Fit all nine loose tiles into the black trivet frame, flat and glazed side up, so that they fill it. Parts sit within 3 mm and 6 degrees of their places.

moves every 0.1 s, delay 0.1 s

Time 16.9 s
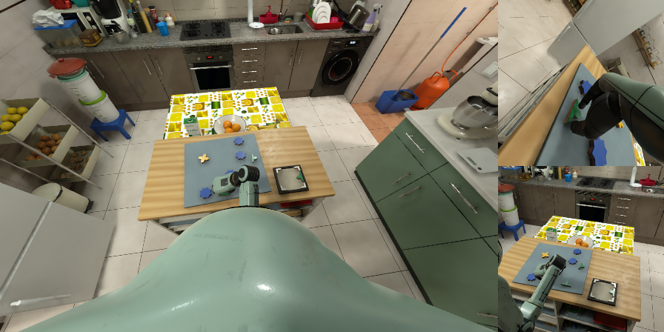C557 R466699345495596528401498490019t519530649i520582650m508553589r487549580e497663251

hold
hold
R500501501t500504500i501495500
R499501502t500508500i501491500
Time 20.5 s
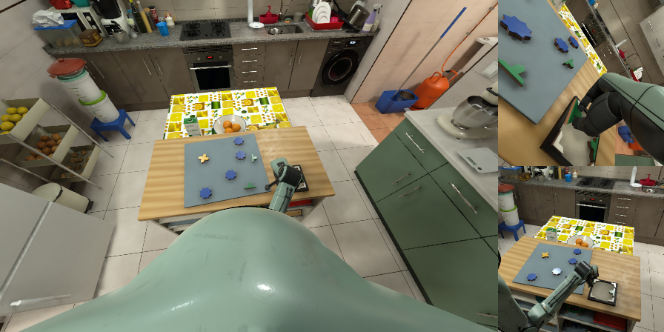C557 R543690360526596509477498597005t519538648i522571650m508554576r487551567e501663254

R512511504500507499500
R505511502500504499500
R501507500t503513497r499501500
hold
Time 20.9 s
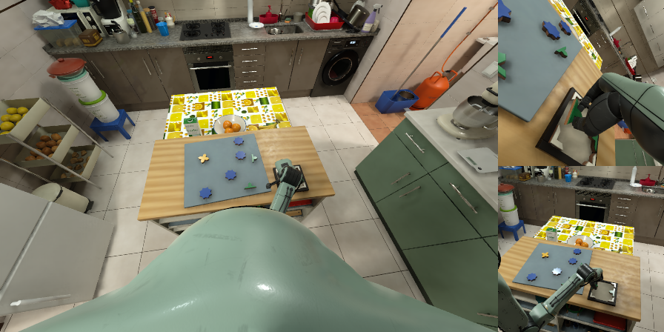C557 R547695361528596506486497599005t519538648i522571650m508554576r487551567e502663255

hold
hold
hold
R501501502500501500500
R502503503500502500500
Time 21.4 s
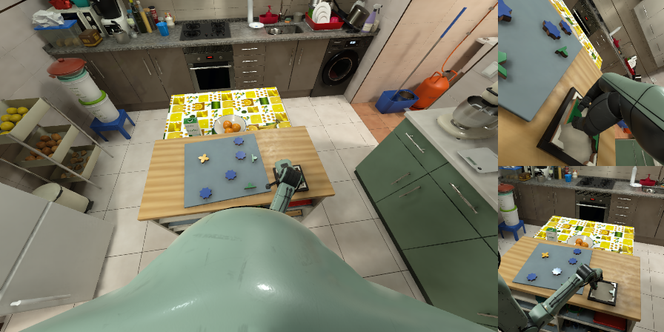C557 R547695361528596507486497599005t520538649i522571650m508554576r486552567e501663255

R501504502500502500500
R500504500
R500504499
R500504499
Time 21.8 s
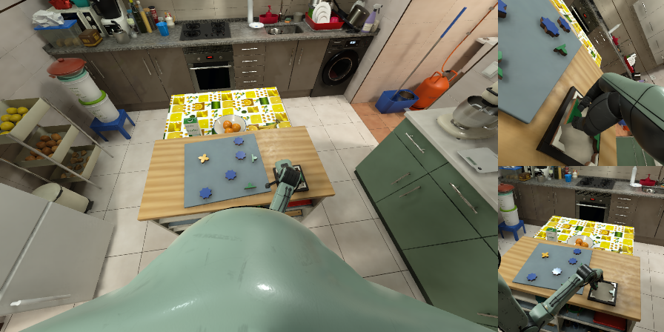C557 R548697362528596506489497599005t520538649i522571650m508554576r486552567e501663255

R500504500
R499505500
R499505500
R499504500
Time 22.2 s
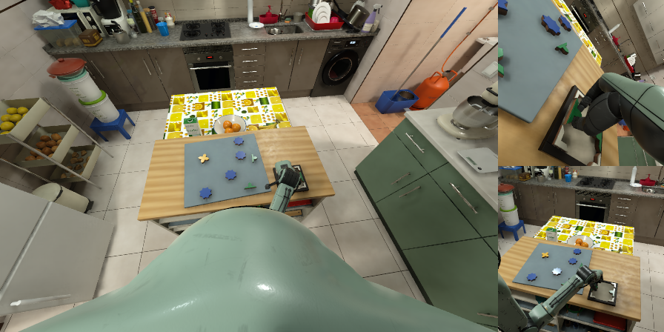C557 R548699362528596506489497599005t520538649i522571650m508554576r486552567e501663254

R499504499
R499504499
hold
R499501500
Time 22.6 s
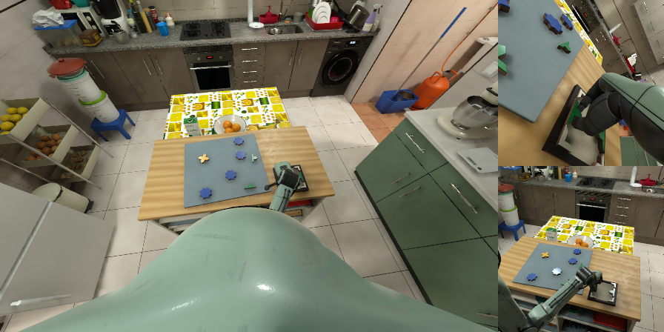C557 R547701361528596506489497599005t520538649i522571650m508554576r486552567e501663254

hold
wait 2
Rt502507498i501494498
Rt501500500i500499500
Rt500499500i500501500
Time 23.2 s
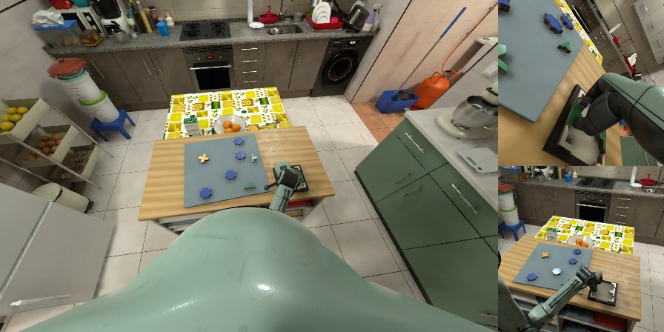C557 R547701361528596506489497599006t520538649i522571650m508554576r486552567e501663254

Rt500499500
R500500500t500499500i500501500
hold
Rt500495500i499505500m500500501r500500501
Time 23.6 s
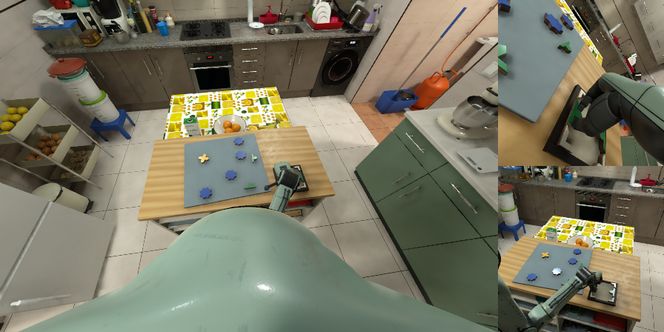C557 R547701361528596506489497599008t520536649i521573650m508554576r486552567e501663254

Ri499507500m500501504r500498505
Rm500499508r501497508
Rt500499500m500496507r501497508
Rm500499507r501499506
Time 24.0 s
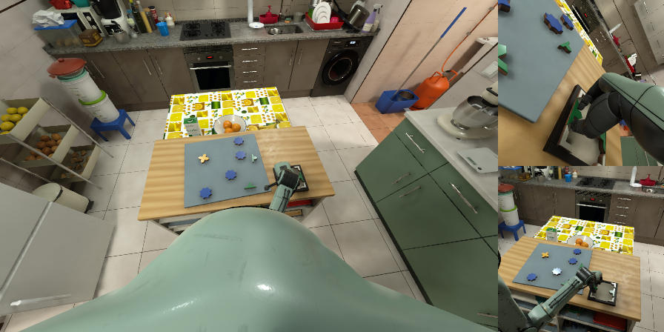C557 R547701361528596506489497599016t519531649i521580650m508554580r486550572e501663254

Rt500501500m500500506r500500504
Rr500500503
hold
Rm500500501
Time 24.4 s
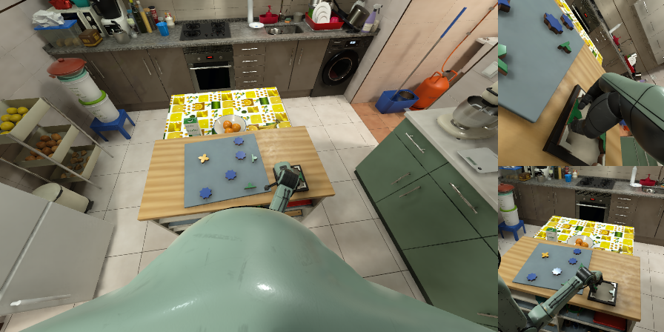C557 R547701361528596506489497599015t519532649i521581650m508552588r487548579e501663254

Rm500500501
hold
R500496500
R500488500
R504479500500500501500
R511473499499500503500
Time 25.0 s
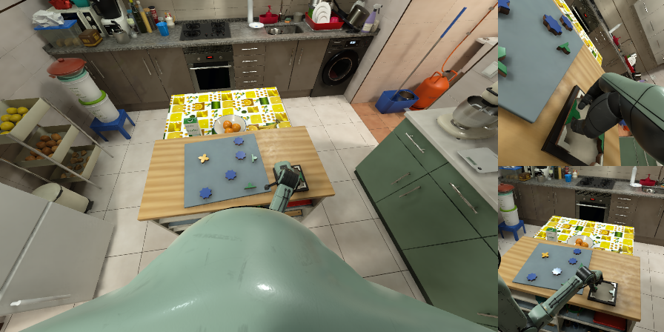C557 R547698361528596506489497599015t519532649i521581650m508552589r487548579e501663254

R523475497499500506500t500497500i499502500
R537484496499499510500
R544494495498499513500t500498500
R544501494498500512500
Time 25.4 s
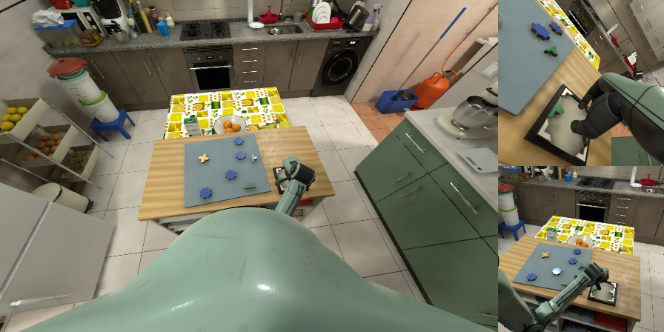C557 R557689360519598506488497599018t519530649i520582650m508552589r487548579e508661261

R536507495498500509500
R524513496499500507500
R513515497499500504500
R505512498
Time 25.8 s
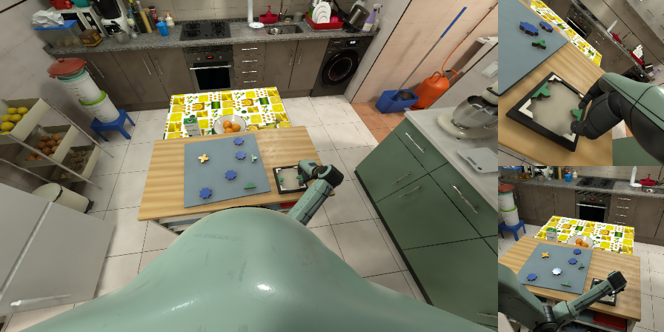C557 R572693358503600504488497599018t519530649i520582650m508552589r487548579e518658268

R501507499
R500503499
hold
R500500500
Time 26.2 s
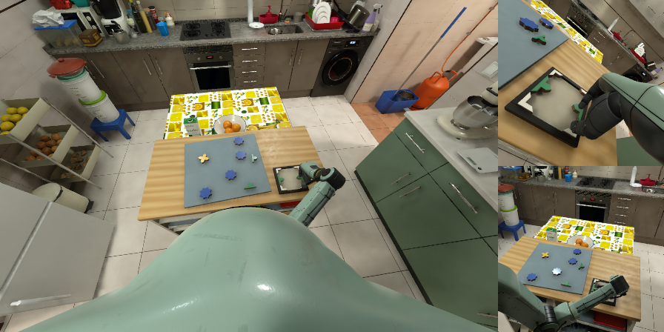C557 R573696357502600503488498599018t519530649i520582650m508552589r487548579e519658268

hold
R499500503
R498500508
R497500511
R497499513501499500500
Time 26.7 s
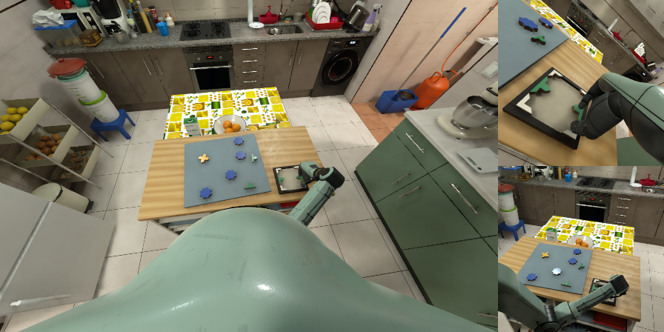C557 R573696359502600503488498599018t519530649i520582650m508552589r487548579e519658269

R498499512
R498499509
R498500504
R499500501
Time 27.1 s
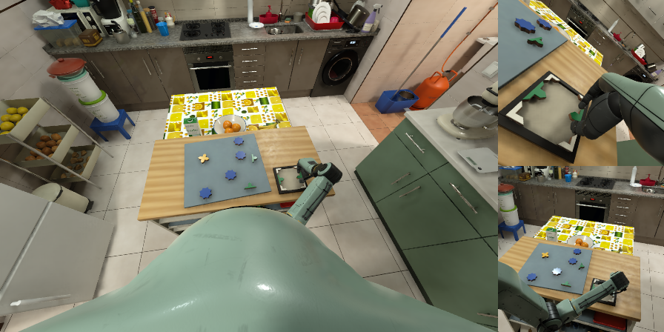C557 R572696364502600503487497599018t519530649i520582650m508552589r487548579e521657271

hold
hold
R500501500
R500503500
R500505500500499500500
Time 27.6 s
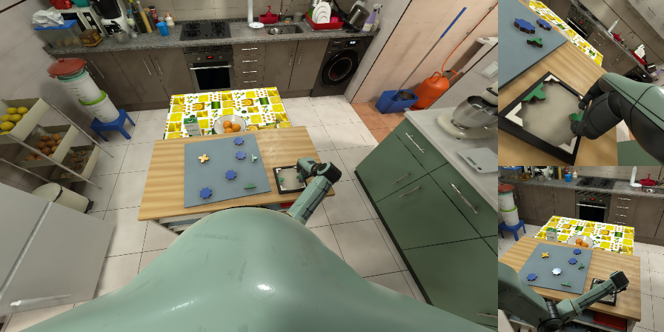C557 R572696364502600504487497599018t519530649i520582650m508552589r487548579e520657271

R500506499
R501505499500499500500
R500505500
R500505501
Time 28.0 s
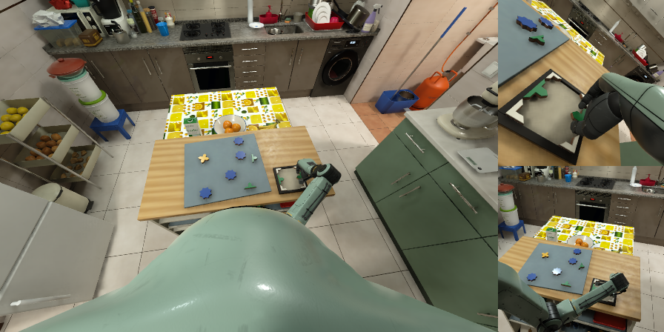C557 R572699364502600503486497599018t519530649i520582650m508552589r487548579e521657271

R500506500
R500505500
hold
R499501500
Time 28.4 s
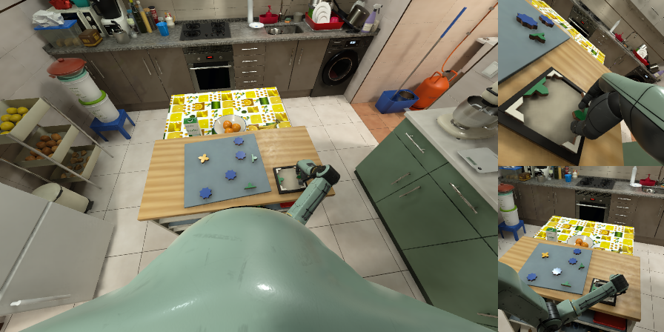C557 R572701364502600503485497599018t519530649i520582650m508552589r487548579e520657271

hold
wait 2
Rt500504500i501495500
R500501499t500508500i501491500
Rt500511500i501489500
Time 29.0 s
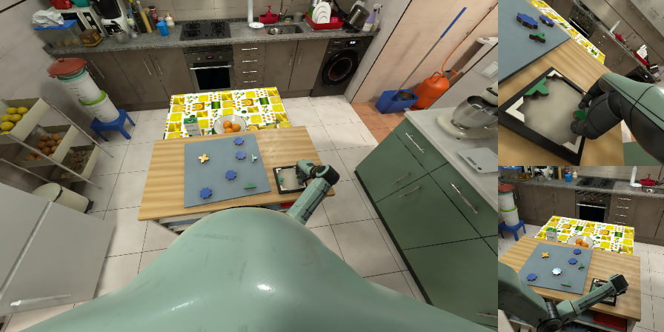C557 R572701364502600503485497599017t519530649i520582650m508552589r487548579e520657271

Rt500511500i501493500
Rt500504500i501494500
Rt501502499i501494498
Rt501506497i502489496m500500497r500500498
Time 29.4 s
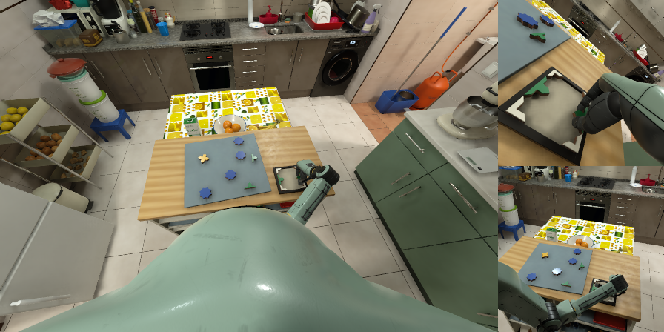C557 R572702364502600504486497599005t519539649i521574651m508552589r487548579e520657271

Rt501512496i502486495m500499496r500500496
R500497500t502514496i502488496
R500494500m500500496r500500496
R500490501m500500496r500500497
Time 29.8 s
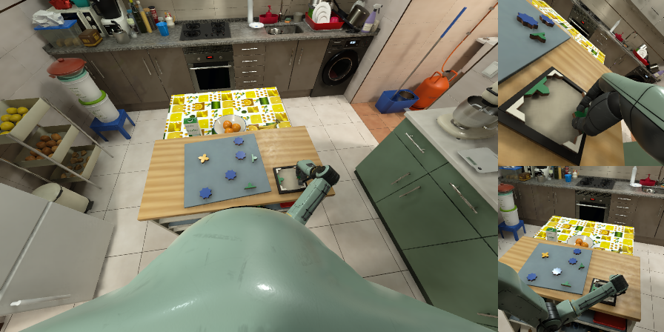C557 R572701364502600503485497599004t519538649i522571650m508552586r487548576e520657271

R500488501m500500496r500500497
R500490501m500500496r500501497
R501492501
Rm500500496r500501497
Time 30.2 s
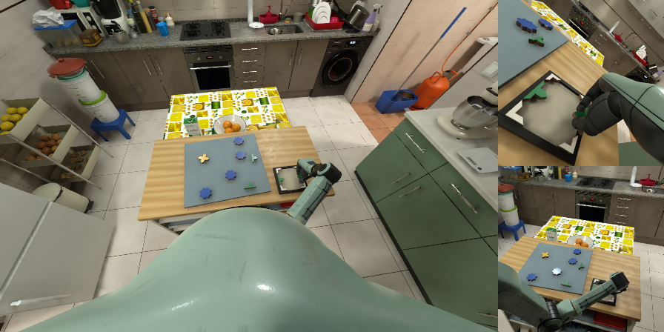C557 R572697364502600504486497599004t519538649i522571650m508552581r487549572e521657272

R500498500
Rm500501497r500501497
hold
R500501500500501500500
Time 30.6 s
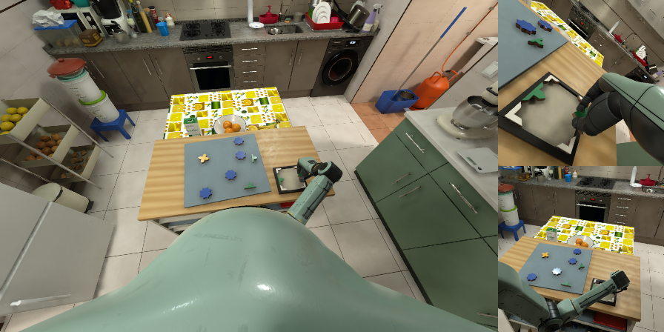C557 R572696364502600504486497599004t519538649i522571650m508552577r487550569e521657272

R499502501500505500500m500501499r499502499
R498502502500508500500
R499503501
R500505500500502500500
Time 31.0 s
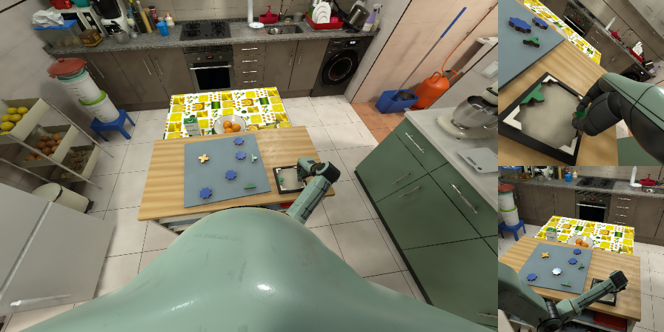C557 R571696365502600503492497600005t519538649i522571650m508554576r486552567e520657271

R500505500
R500504500
R500504500
R500505500
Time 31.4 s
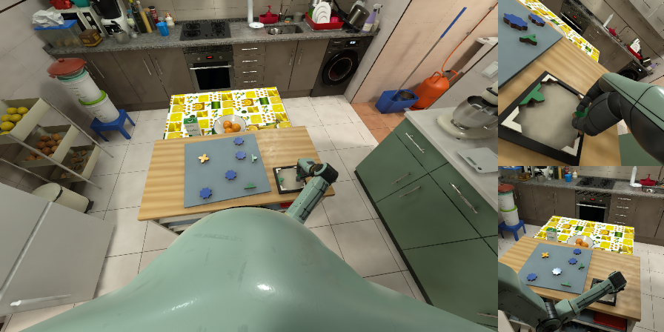C557 R571698365502600503494497600005t519538649i522571650m508554576r486552567e519657271

R500504500
R501504500
R502504500
R502504501
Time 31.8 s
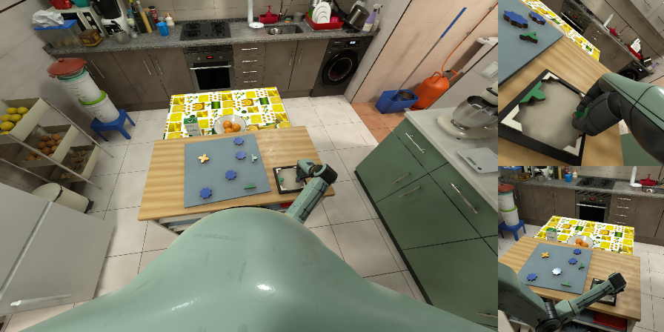C557 R572700365502600503494497600005t519538649i522571650m508554576r486552567e519657271

R501503501
hold
hold
R499500499500499500500
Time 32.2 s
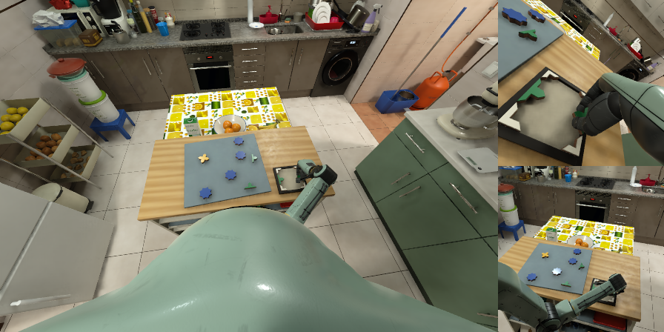C557 R572702365502600503494497600005t519538649i522571650m508554576r486552567e519657271

Rt502510497i501491497
R499500500t501503499i500497499
Rt500499500i500501500
hold
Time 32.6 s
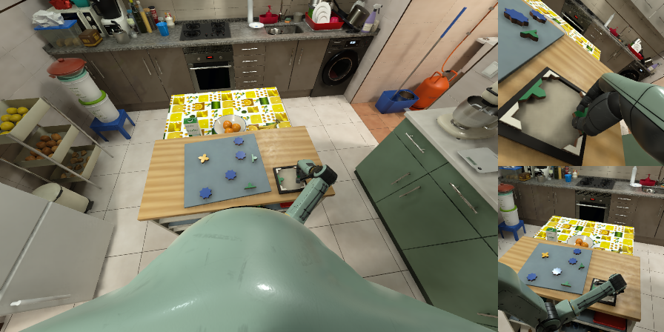C557 R572702365502600503493497600006t520538648i521572650m508554576r486552567e519657271

Rt500499500
Rt500499500i500501500
Rt500497500i500503500
Rt500494500i499508500m500499503r500498503
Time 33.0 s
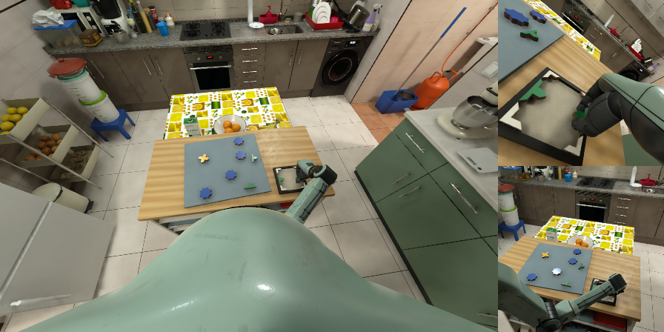C557 R572702365502600503493497600009t519536649i522574650m508554576r486552567e519657271

Rt500495500i499506500m500500505r500499506
Rt500498500m500499509r501499506
Ri499501500m500497506r501499507
Rt500501500m500498505r500499506
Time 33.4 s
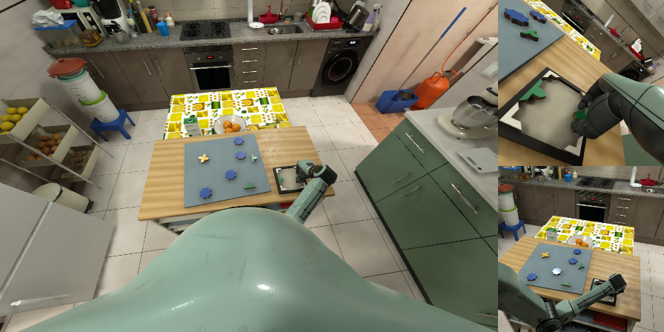C557 R572702365502600503493497600016t519531649i521580650m508553583r486551573e519657271

Rm500499504r500498505
Rr500499503
hold
R500499500m499501502
R500491500
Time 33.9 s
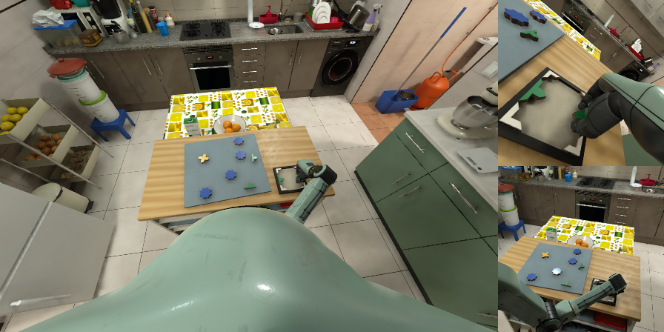C557 R572702365502600503493497600015t519532649i520581650m508551588r487549579e519657271

R498482501
R490475506m500501501
R479473512t500499500i500501500
R466479519t500498500i500502500
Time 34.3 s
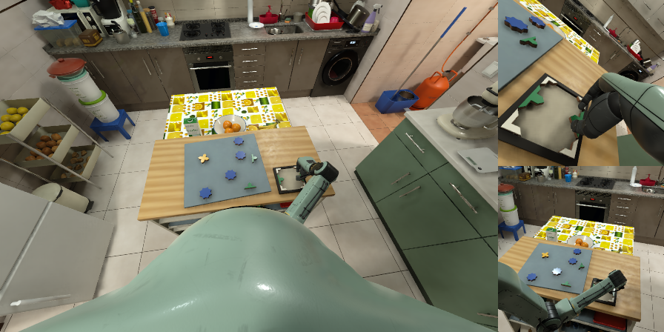C557 R570695366502600503493497600015t519532649i520581650m508552589r487549579e519657272

R457489523
R454496524
R455498523
R455498523
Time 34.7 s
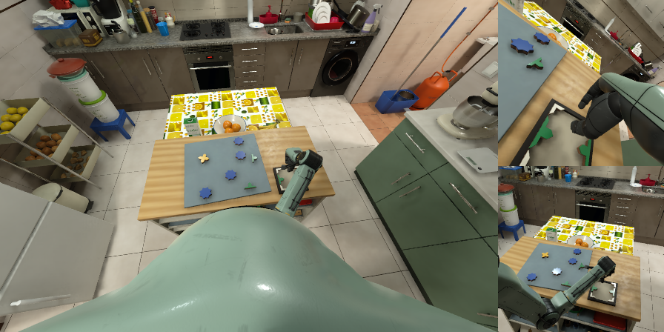C557 R553689376503600503493497600018t519530649i520582650m508552590r487549579e514657275

R454498523
R455500524
R456502524500499500500
R458504523
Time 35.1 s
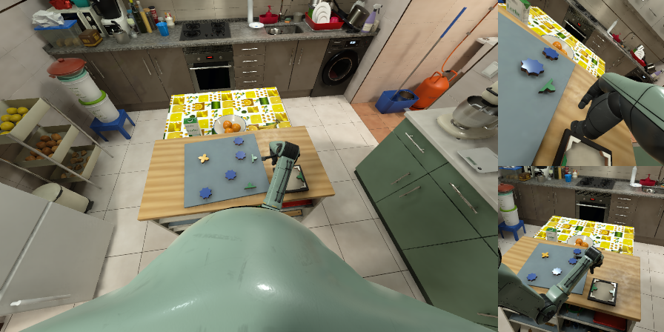C557 R532688386503600503493498600018t519530649i520582650m508552590r487549579e508657279

R461506522
R468510517
R476512513
R486512507
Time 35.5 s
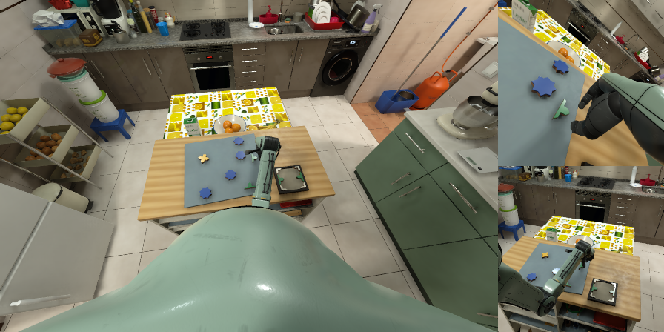C557 R515691396503600502493498600018t519530649i520582650m508552590r487549579e504655284

R494510503
R498506500
hold
hold
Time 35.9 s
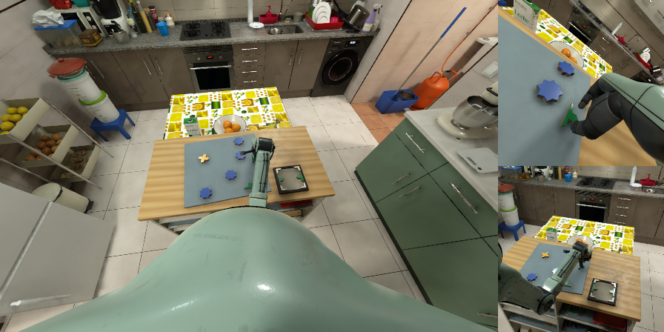C557 R511696398503600502492498600018t519530649i520582650m508552590r487549579e502655284

hold
R500505499
R500509498500499500500
R500510498
